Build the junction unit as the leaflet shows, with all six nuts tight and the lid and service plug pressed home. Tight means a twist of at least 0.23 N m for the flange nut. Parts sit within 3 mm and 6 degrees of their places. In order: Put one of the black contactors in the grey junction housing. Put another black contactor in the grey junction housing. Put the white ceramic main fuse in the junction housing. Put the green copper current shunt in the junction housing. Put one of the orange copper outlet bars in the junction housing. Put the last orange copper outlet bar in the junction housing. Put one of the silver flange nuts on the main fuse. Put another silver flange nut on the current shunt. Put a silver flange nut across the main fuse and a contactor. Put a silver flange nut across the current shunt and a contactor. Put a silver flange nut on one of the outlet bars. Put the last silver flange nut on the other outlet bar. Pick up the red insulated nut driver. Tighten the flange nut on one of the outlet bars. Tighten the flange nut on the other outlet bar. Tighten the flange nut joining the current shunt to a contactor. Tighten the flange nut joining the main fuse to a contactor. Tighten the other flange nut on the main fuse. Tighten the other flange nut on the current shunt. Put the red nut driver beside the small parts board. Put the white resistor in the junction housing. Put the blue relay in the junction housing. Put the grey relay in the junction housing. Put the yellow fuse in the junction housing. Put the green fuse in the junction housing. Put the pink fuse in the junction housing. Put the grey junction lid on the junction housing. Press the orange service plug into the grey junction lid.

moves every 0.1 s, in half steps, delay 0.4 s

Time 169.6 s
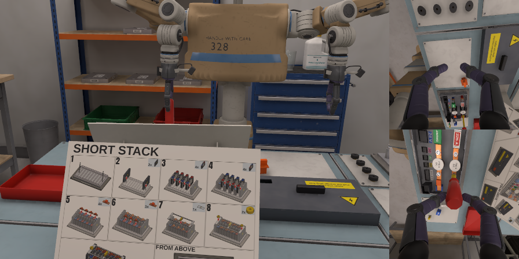C519 R477576545497600498495498400035t500473646i500524647e440487579 L613576538500600500486500401024t500520646i500480646e655489567

R499500502501466498500
R499500502503434497500
R500500503503406497500e503490503
R500500503503390497500
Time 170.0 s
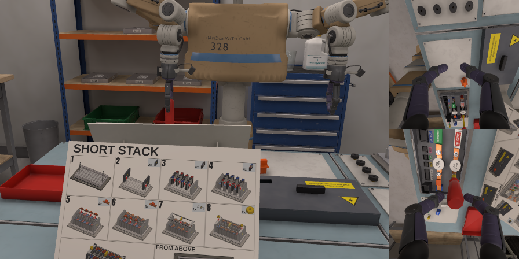C519 R477576545497600498500498400038t500472646i500527647e440487579 L614576538500600500486500401024t500520646i500480646e655489567

R500500503501388498500
R500498503501390498500e511486499
R499498504500388500500
R499498502500388500500
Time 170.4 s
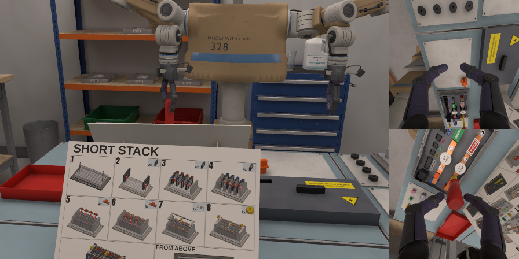C519 R477577545499600500559500420038t500472646i500527647e440485580 L613576538500600500486500401024t500520646i500480646e655489567

R499498502500388500500
R497498503500388500500e516482503
R499498504500390500500e510492501
R500496503500390500500
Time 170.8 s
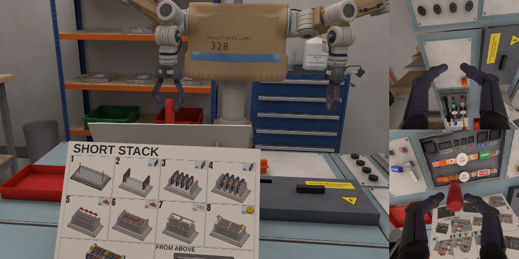C519 R477577545500600500599500489038t500472646i500527647e442482580 L614576538500600500486500401024t500520646i500480646e655489567

R499496502500390500500e501504496
R497498503500388500500
R497500503498390499500
R499498504498388499500e498506499
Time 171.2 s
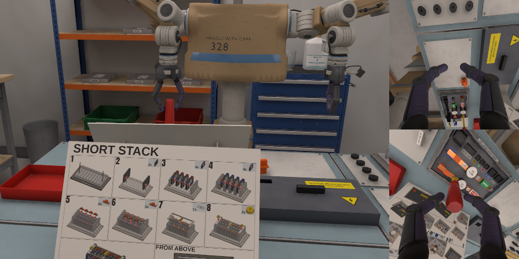C519 R477577545500600500575500566038t500472646i500527647e444480580 L614576538500600500486500401024t500520646i500480646e655489567

R500496503500390500500
R500498503500390500500e501508496
R499498502500390500500
R497498503500388500500
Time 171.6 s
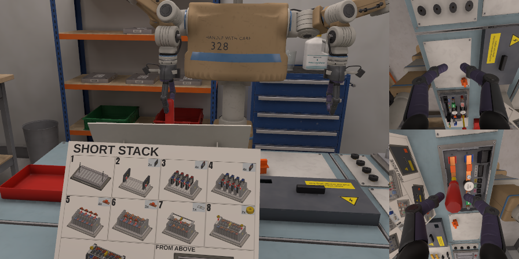C519 R477577545500600500502500600038t500472646i500527647e443480581 L614576538500600500486500401024t500520646i500480646e655489567

R499498504498390499500e501502498
R499496504498390499500
R497498503500390500500e500506497
R499498502500390500500
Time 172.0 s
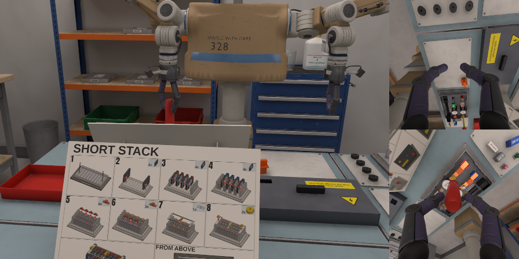C519 R477577545500600501427499569038t500472646i500527647e444480580 L613576538500600500486500401024t500520646i500480646e655489567

R499498502500388500500e500506497
R500496503498390499500
R499498504500400500500
R497498503500436500500
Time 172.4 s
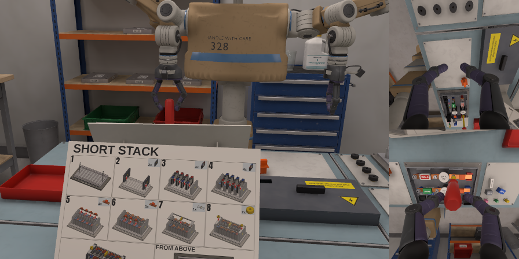C519 R477577545500600500400500493038t500472646i500527647e443480580 L613576538500600500486500401024t500520646i500480646e655489567

R499498502500476500500
hold
R499498504
hold
